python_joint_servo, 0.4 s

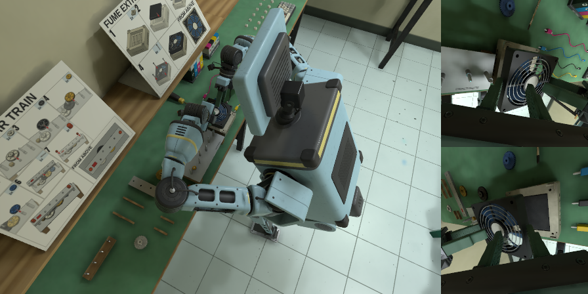R joints 116 50 -66 120 106 -76 70, 444 -110 942, 0 56 -83, 1 -83 -56, 42. L joints 139 31 -93 114 109 -57 82, 443 -13 942, 1 -53 -85, 1 -85 53, 42. Torso joints 302. Base. Camera 126 568 1892, 20 -44 -88, -91 -42 0
right.servo_j([2.033, 0.869, -1.156, 2.097, 1.855, -1.330, 1.220])
right.gripper.move(0.042)
left.servo_j([2.434, 0.545, -1.624, 1.988, 1.898, -1.003, 1.429])
left.gripper.move(0.042)
torso.move(0.302)
base.move(0.000, 0.000, 0.000)

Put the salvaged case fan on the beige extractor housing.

right.servo_j([2.024, 0.869, -1.152, 2.102, 1.855, -1.307, 1.218])
right.gripper.move(0.040)
left.servo_j([2.427, 0.540, -1.620, 1.989, 1.893, -0.981, 1.430])
left.gripper.move(0.040)
base.move(-0.001, -0.003, -0.002)
